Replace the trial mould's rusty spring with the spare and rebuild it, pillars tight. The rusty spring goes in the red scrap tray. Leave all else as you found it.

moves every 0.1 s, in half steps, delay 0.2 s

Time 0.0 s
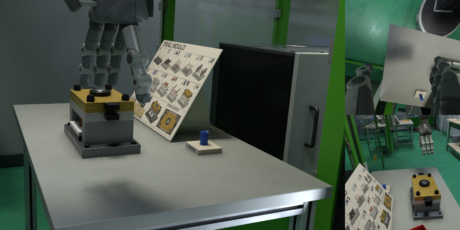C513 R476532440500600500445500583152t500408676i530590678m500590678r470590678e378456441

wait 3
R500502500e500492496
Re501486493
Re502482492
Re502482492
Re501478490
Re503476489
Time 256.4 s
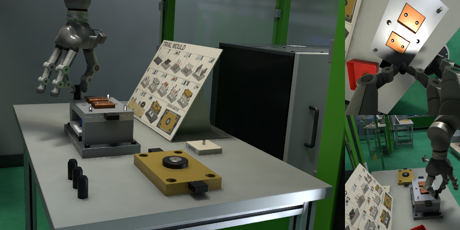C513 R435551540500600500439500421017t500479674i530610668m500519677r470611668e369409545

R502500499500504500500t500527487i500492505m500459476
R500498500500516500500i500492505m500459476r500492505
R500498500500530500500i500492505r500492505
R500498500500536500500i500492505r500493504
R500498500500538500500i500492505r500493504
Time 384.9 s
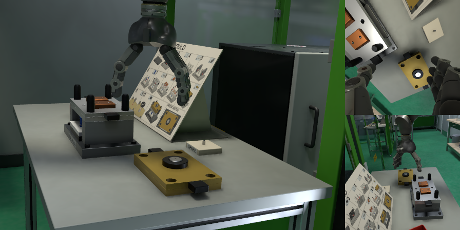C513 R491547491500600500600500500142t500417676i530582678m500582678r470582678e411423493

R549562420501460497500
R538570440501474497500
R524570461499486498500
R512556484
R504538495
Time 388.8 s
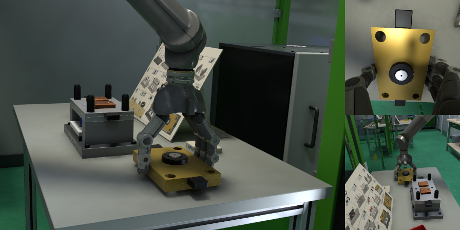C513 R505575469500600500592500540120t500425677i530568678m500568679r470569678e425446480

R477380524
R466394537
R458404548
R446420560
R437434567e445438524
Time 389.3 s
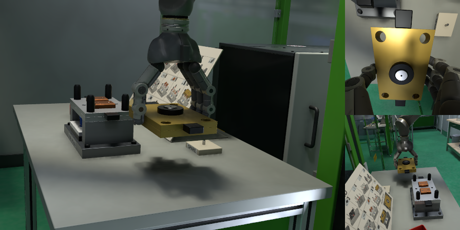C513 R499548476501600500592499540120t500425677i530568678m500568679r470569678e413426486

R432452575e447446525
R430466576e451454532
R427478579
R426486580
R426488580
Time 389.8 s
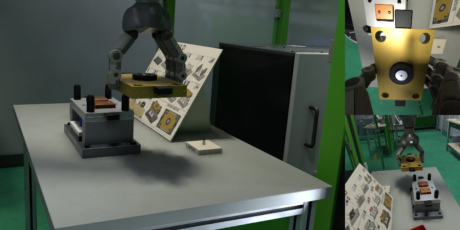C513 R479537498501600500592499540120t500425677i530568678m500568679r470569678e397411494

R427488579
R428490577
R431494573
R441498563
R459504546
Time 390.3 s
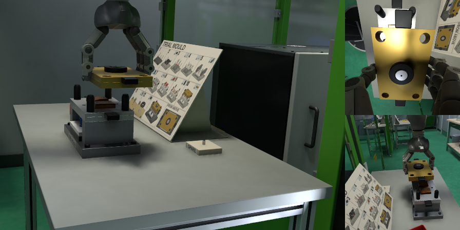C513 R460537519501600500592500540120t500425677i530568678m500568679r470569678e386404502

R475510525
R489512509
R497506502
hold
hold
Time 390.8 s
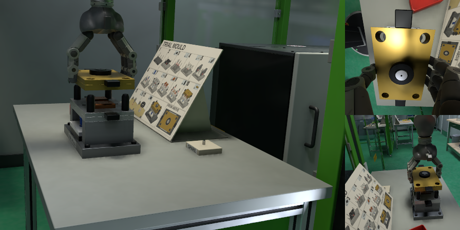C513 R453542526500600500592500540120t500425677i530568678m500568679r470569678e386404505

R497488499
hold
hold
hold
hold
R500492500
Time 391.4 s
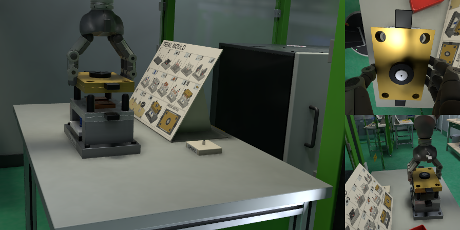C513 R453542526500600500592500540120t500425677i530568678m500568679r470569678e386404505

R500496500
R498498501
R498498501
R498498501
R499500498
R499504498
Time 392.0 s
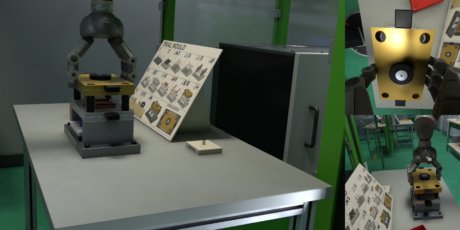C513 R454545526500600500592500540120t500425677i530568678m500568679r470569678e388405505

R497504499
hold
hold
R500488500
hold
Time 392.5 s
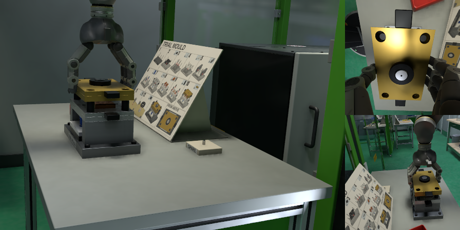C513 R453547526500600500592500540120t500425677i530568678m500568679r470569678e389406506

hold
R497488499
hold
hold
hold
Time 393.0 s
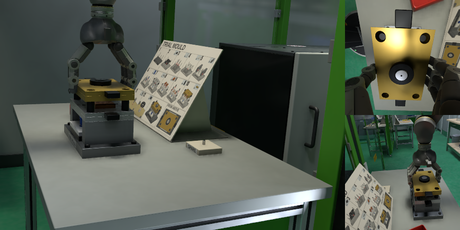C513 R454548526500600500592500540120t500425677i530568678m500568679r470569678e389406506

R500492500
R500496500
R500504500
R497508499
R497512499
R499512498
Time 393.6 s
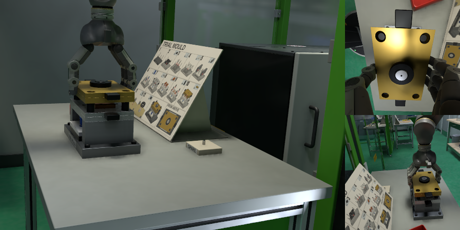C513 R454550526500600500592500540120t500425677i530568678m500568679r470569678e391407506

R500508500
R500502500
hold
R497490499
hold
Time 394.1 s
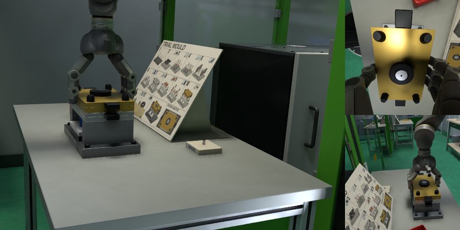C513 R454555526500600500592500540120t500425677i530568678m500568679r470569678e394409507

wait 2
R497502499t500519502i500490501m500490501r500489501
Rt500499500i500500501m500500501r500500501
Rt500499500i500502500m500502500r500502500
R500500500t500497500i500502500m500502500r500502500
Rt500497500i500503500m500503500r500503500
R500498500t500494500i500508500m500508500r500508500
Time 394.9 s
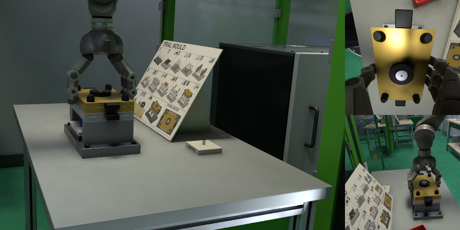C513 R454555526500600500592500540126t500422676i530571678m500571679r470571678e394409507

R498482501t500487499i500516500m500512500r500511500
R497460499t500487500i500516500m500512501r500512501
R494430497t500491500i500511500m500509500
R488406495i500504500m500507499r500507500
R469398485
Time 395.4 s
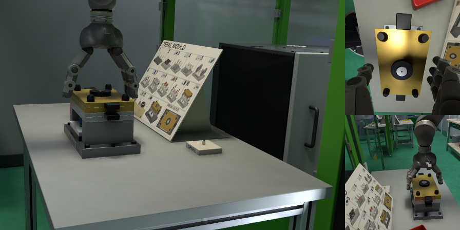C513 R453543526500600500592500540152t500407676i530590678m500587679r470587679e388405506

R451406477r500503499
R449430478
R461458483
R481482490
hold
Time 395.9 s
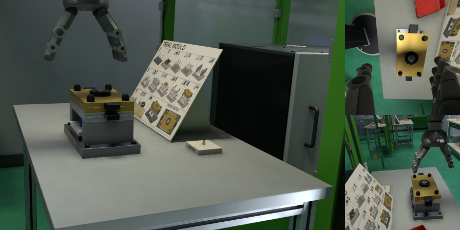C513 R443525521501600500592499540152t500407676i530590678m500590678r470590678e366395502

hold
hold
hold
hold
hold
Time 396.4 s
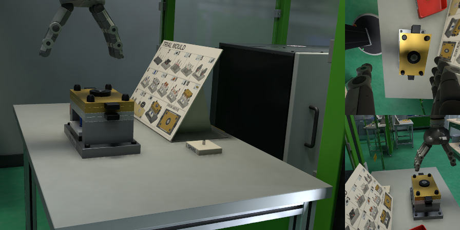C513 R442524521500600500592500540152t500407676i530590678m500590678r470590678e365395502

hold
hold
hold
hold
hold
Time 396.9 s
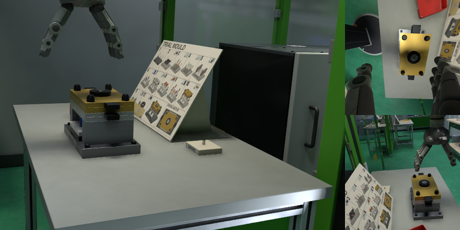C513 R442524521500600500592500540152t500407676i530590678m500590678r470590678e365395502

hold
hold
hold
hold
hold
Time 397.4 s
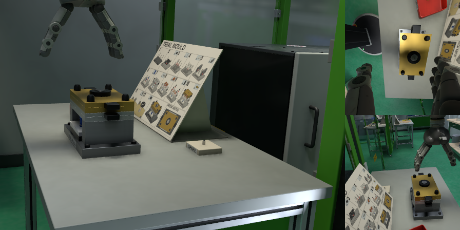C513 R442524521500600500592500540152t500407676i530590678m500590678r470590678e365395502

done
